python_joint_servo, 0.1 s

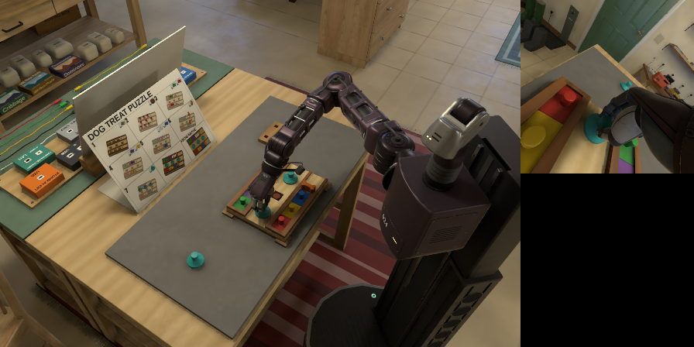R joints 89 87 -108 125 82 -35 -2, 384 -244 70, 3 4 -100, 77 64 5, 11, tips 13 27 104, 19 51 105, 5 51 105, -8 35 47, -18 35 43. Torso joints 629. Base. Camera 560 576 1120, -14 -67 -73, -98 20 0
arm.servo_j([1.554, 1.517, -1.887, 2.175, 1.424, -0.610, -0.027])
arm.gripper.move(0.011)
arm.move_thumb(0.013, 0.027, 0.104)
arm.move_index(0.019, 0.051, 0.105)
arm.move_middle(0.005, 0.051, 0.105)
arm.move_ring(-0.008, 0.035, 0.047)
arm.move_little(-0.018, 0.035, 0.043)
torso.move(0.629)
base.move(0.000, 0.000, 0.000)

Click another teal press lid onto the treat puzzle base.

arm.servo_j([1.544, 1.513, -1.893, 2.171, 1.413, -0.597, -0.023])
arm.gripper.move(0.000)
arm.move_thumb(0.013, 0.046, 0.097)
arm.move_index(0.018, 0.041, 0.102)
arm.move_middle(0.005, 0.041, 0.101)
arm.move_ring(-0.009, 0.035, 0.047)
